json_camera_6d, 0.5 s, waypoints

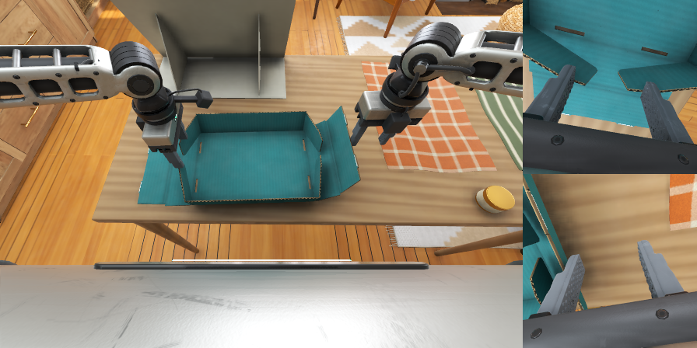R 243 -79 513, 0 46 89, 100 -4 2, 55. L -186 -58 522, -1 45 89, 4 89 -45, 68. Base. Head 0 63. Camera 523, 0 -45 -89
{"right": {"position": [0.243, -0.079, 0.513], "rotation": [-0.039, -0.889, 0.457, 0.999, -0.036, 0.016], "gripper": 0.055}, "left": {"position": [-0.186, -0.058, 0.522], "rotation": [0.999, -0.030, 0.025, 0.038, 0.890, -0.454], "gripper": 0.068}, "base": [0.000, 0.000, 0.000], "head": [0.000, 1.100]}

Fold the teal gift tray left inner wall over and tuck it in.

{"right": {"position": [0.243, -0.079, 0.514], "rotation": [-0.035, -0.887, 0.461, 0.999, -0.029, 0.021], "gripper": 0.055}, "left": {"position": [-0.186, -0.049, 0.537], "rotation": [0.999, -0.032, 0.017, 0.036, 0.890, -0.455], "gripper": 0.057}, "base": [0.000, 0.000, 0.000], "head": [0.002, 1.099]}
